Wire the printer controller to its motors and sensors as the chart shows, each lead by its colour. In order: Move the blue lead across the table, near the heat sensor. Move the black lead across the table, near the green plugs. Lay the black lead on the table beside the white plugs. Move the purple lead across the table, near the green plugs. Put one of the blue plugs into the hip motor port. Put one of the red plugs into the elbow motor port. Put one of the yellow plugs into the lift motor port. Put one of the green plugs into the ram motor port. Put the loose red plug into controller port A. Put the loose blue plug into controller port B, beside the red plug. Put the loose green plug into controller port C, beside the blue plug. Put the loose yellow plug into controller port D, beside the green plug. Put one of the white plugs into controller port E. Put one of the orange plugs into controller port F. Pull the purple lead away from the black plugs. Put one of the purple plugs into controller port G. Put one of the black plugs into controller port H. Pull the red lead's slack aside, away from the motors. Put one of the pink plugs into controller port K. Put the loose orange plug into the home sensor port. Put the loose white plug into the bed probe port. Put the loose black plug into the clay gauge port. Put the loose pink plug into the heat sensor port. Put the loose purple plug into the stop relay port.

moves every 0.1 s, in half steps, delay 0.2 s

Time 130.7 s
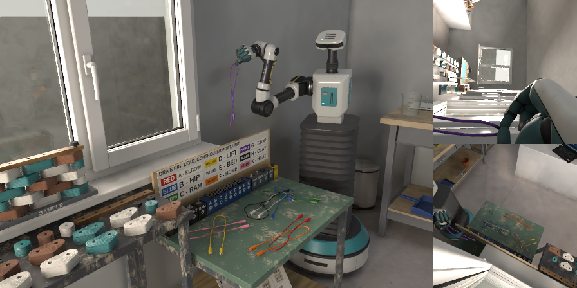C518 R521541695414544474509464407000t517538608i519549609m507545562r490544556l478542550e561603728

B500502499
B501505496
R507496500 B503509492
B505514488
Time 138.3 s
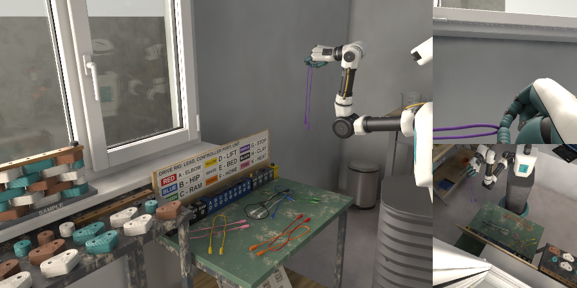C518 R603545658474549584408462494000t517537608i519549608m507545563r490544556l478542550e637606618

R460588523466512511500
R458596524464512509500
R458604524464512509500
R460606523466512508500
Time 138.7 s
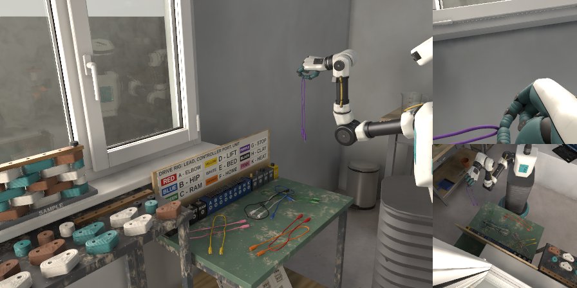C518 R595562663476565573410457509000t517537608i519549608m507545563r490544556l478542550e641617616

R463608520466514508500
R465606516466514508500
R465608514466514511500
R467610510467514512500
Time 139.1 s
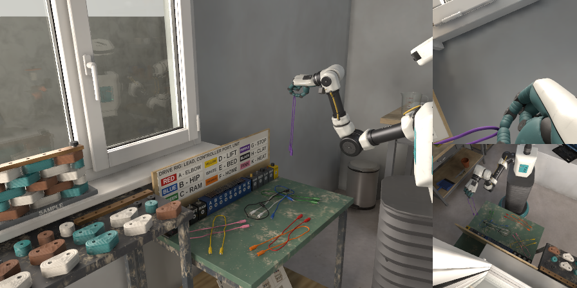C518 R587584667478579557414457527000t517537608i519549608m507545563r490544556l478542550e647627614

R475612506470514513500
R484612502470514513500
R499612496473516510500
R516612488476516508500
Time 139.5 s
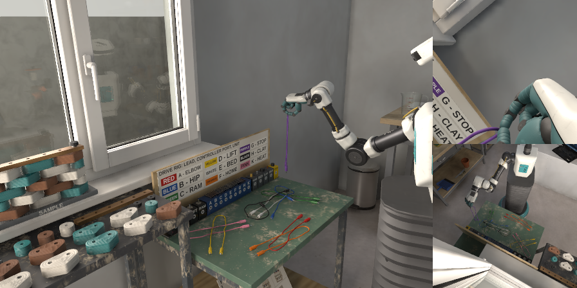C518 R581607669476588540421458545000t517537608i519549608m507545563r490544556l478542550e654637610

R532608479480514503500
R544602469483512500500
R553594461485510496500
R560590453487508492500
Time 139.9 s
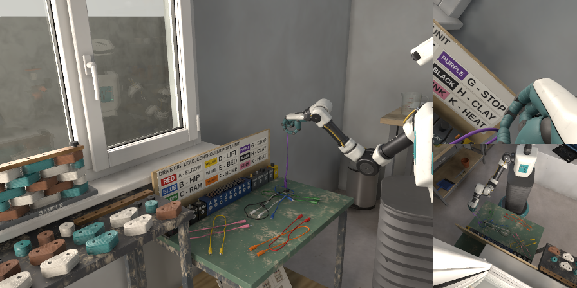C518 R585630666476593528428464559000t517537608i519549608m507545563r490544556l478542550e667647606

R563586451489506488500t502515490i503488490
R567584450490504487500t502518488i503486488
R569580449490502487500t502515490i503488490
R569578449489502488500
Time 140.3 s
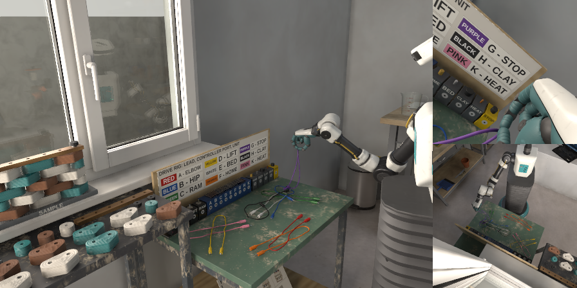C518 R597649657482596521430472566000t517537608i520548608m507545563r490544556l478542550e684655601

R569580446488502487500t502515491i503488491
R569580446489500486500t502514491
R568576444489500486500
R569576441488500487500
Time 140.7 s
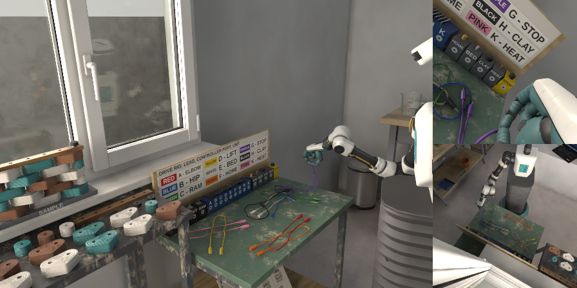C518 R611665647490599514429483568000t517538608i520548608m507545563r490544556l478542550e702657595

R567576443486502488500
R564576445485502486500
R557568453484504489500
R551560457486504491500i503489492
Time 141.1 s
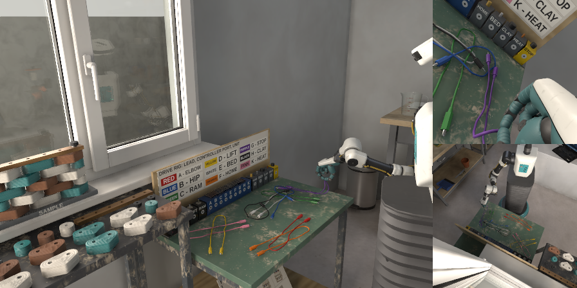C518 R625681635499600506428495570000t517537608i520548608m507545563r490544556l478542550e716657587

R544548465490504493500
R534536472492502493500
R521522482495502496500
R513512488496500498500
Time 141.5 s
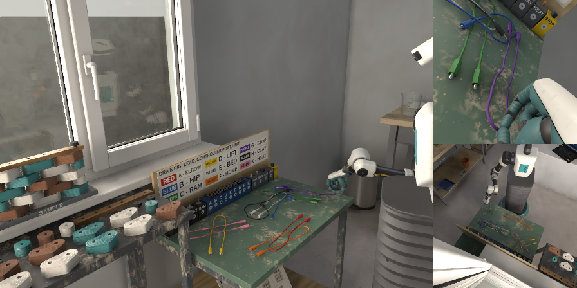C518 R635693627505600497430506572000t517537608i520548608m507545563r490544556l478542550e724656582

R505504494
hold
hold
R499498498
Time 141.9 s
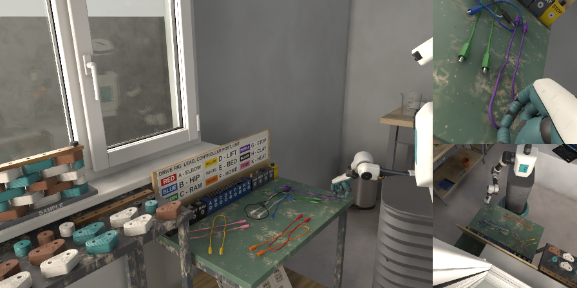C518 R638696625506600495430508571000t517537608i520548608m507545563r490544556l478542550e726655581

hold
hold
hold
R497498500
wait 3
Rt501511494i502492495m500500501r500499501l500500501
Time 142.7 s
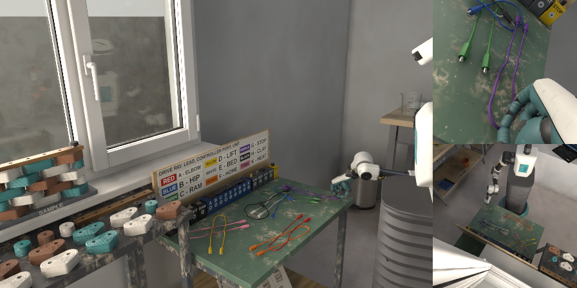C518 R637696625506600495430508571000t517537608i520548608m507545563r490544556l478542550e726655581

Rt500497502i499508503m500498503r500498504l501499503
Rt498480505i496527506m500499506r500498507l501497507
Rt496474505i496533506m500499506r500498508l501497506
Rt498479503i497525503m499500506l500499505
Rt499489501m499500506r500499503
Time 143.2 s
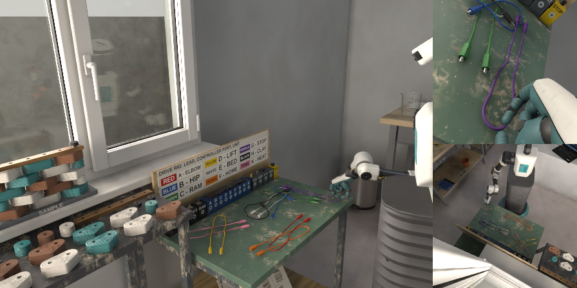C518 R637696625506600495430508571021t516521613i516571613m507544568r490541563l479539557e726655581

Rt500496500l500500502
hold
hold
Rt501500500
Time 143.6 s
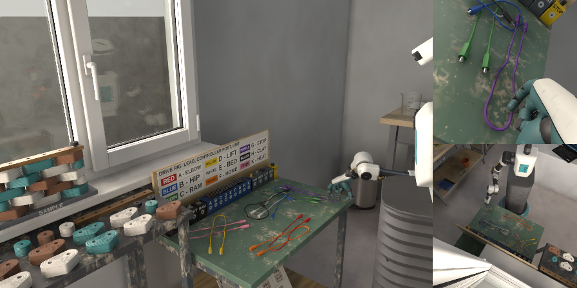C518 R637696625506600495430508571037t514511613i515582614m506544574r490540566l479539559e726655581

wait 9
R499494498
R499490498
R499484498
R499472498
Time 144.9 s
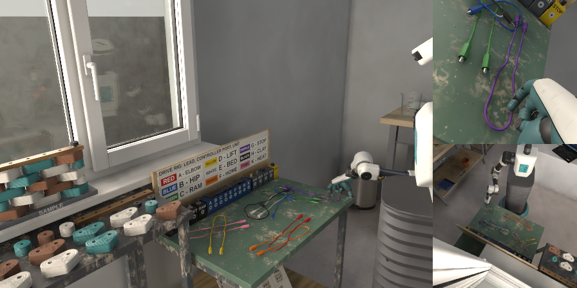C518 R637695625506600495431508571037t515511613i515582614m506544574r490540566l479539560e726655581

R499460498
R500448500
R500440500
R499440498
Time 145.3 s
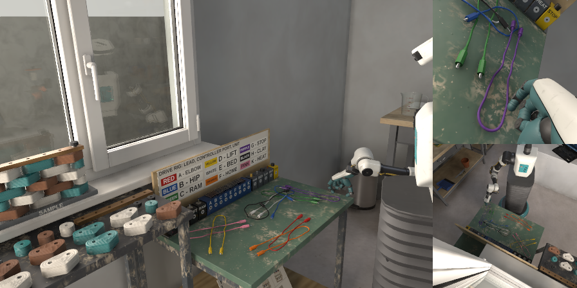C518 R637688626506600495431508572037t515511613i515582614m506544574r490540566l479539560e727652587

R498450497
R498466497
R499482498
hold
